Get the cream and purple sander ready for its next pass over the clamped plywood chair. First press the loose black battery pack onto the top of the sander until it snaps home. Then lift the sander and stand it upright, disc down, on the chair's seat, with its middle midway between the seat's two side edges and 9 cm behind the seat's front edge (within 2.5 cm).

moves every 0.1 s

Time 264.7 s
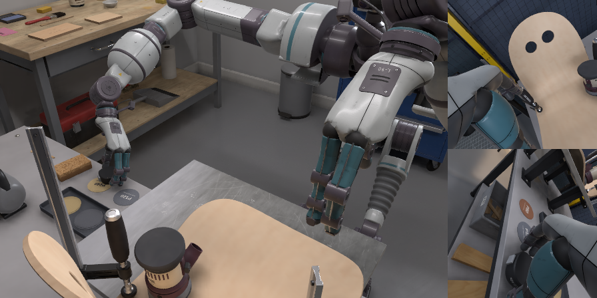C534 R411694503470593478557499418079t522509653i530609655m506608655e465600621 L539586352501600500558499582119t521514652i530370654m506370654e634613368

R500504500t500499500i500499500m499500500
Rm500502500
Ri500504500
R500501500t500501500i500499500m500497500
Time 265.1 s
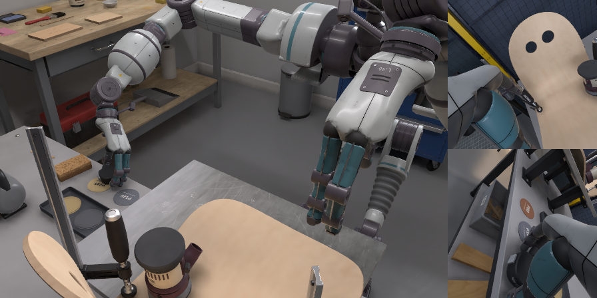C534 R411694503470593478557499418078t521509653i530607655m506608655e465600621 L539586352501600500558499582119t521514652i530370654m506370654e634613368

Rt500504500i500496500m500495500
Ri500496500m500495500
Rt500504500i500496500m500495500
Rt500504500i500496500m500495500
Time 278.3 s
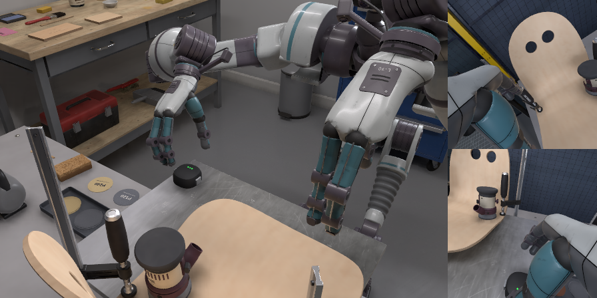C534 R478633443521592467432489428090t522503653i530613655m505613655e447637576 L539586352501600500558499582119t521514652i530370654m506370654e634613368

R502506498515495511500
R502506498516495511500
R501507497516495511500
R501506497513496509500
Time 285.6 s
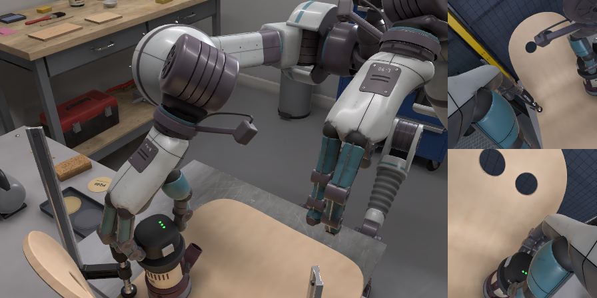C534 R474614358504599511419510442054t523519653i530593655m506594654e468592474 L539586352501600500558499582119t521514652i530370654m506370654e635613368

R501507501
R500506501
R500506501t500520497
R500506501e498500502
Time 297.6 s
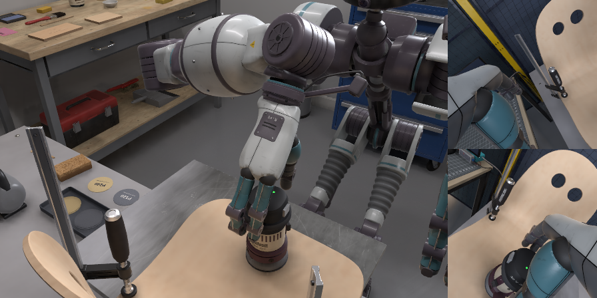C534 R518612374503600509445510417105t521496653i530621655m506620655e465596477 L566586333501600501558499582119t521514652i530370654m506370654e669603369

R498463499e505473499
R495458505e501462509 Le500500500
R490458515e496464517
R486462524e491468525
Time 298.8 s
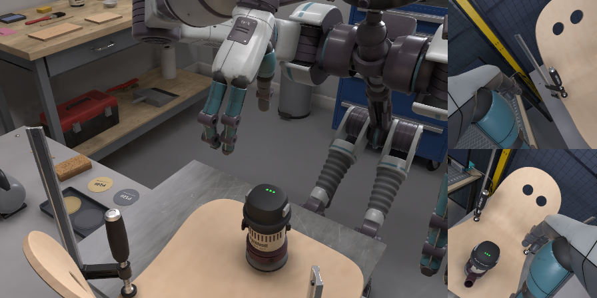C534 R508584391503600509445509417105t521495653i530621655m506621654e460573494 L566586333501600501558499582119t521514652i530370654m506370654e669603369

hold
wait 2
R500501500 L500500500
hold
hold
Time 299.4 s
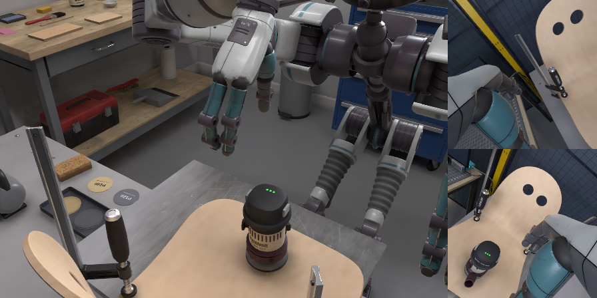C534 R508584390503600509445510417105t521495653i530621655m506621654e460573494 L566586333501600501558499582119t521514652i530370654m506370654e669603369

hold
hold
hold
hold
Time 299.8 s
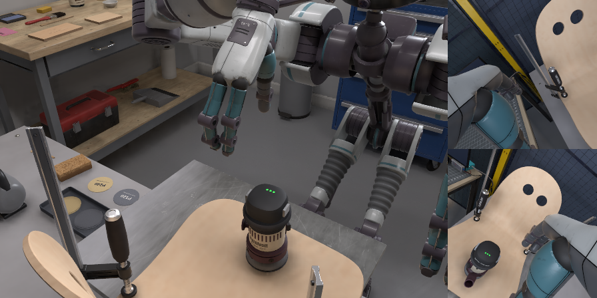C534 R508584390503600509445510417105t521495653i530621655m506621654e460573494 L566586333501600501558499582119t521514652i530370654m506370654e669603369

hold
hold
hold
hold
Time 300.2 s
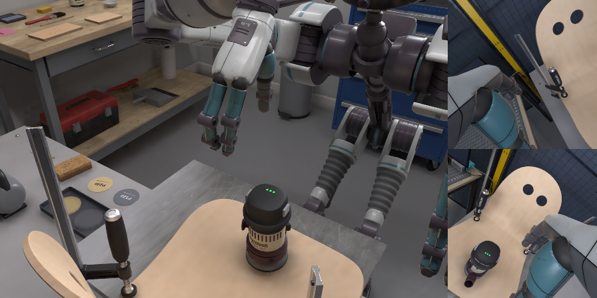C534 R508584390503600509445510417105t521495653i530621655m506621654e460573494 L566586333501600501558499582119t521514652i530370654m506370654e669603369

done
